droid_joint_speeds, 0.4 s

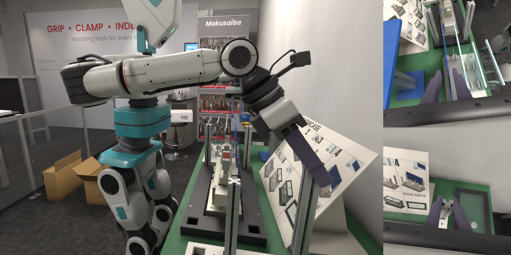R joints 87 59 -78 72 -97 61 4, 678 -432 1045, 61 9 -79, 15 -99 0, 25. L joints 79 75 -75 104 -61 73 -56, 442 253 1013, 9 -60 -79, -99 -14 0, 30. Torso joints 382. Base. Camera 568 -836 1223, -32 91 -25, 94 33 0

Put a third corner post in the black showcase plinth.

[-0.01, 0.12, -0.01, 0.31, -0.09, 0.01, 0.23, 0.99, 0.00, 0.00, 0.00, 0.00, 0.00, 0.00, 0.00, 0.77, 0.000, 0.000, 0.000, 0.000]
